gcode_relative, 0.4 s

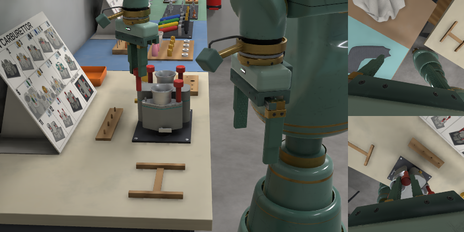R 439 -64 180, 0 0 -100, 50 -86 0, 23. L 335 430 222, 0 0 -100, 0 -100 0, 110. Base. Camera 590 1008 529, -20 -89 -40, -98 22 -1

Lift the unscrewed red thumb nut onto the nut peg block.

T1 G91 G1 X26.8 Y-2.8 Z0.7 A0.2 B0.0 C-15.5 S16.9
